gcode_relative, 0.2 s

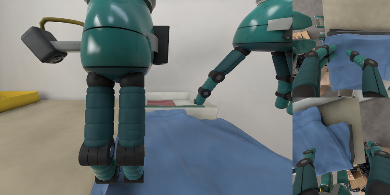R 378 -182 124, 18 0 -98, -17 -99 -3, 126, tips 0 -75 145, 12 74 147, -12 74 146. L 297 22 84, 0 0 -100, 100 0 0, 22, tips 0 20 145, 12 -19 146, -12 -19 146. Base. Head 0 14. Camera 189 0 179, 97 0 -25, 0 -100 0

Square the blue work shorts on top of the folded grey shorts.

T2 G91 G1 X0.0 Y-0.2 Z-3.5 A0.0 B0.0 C0.0 S21.8
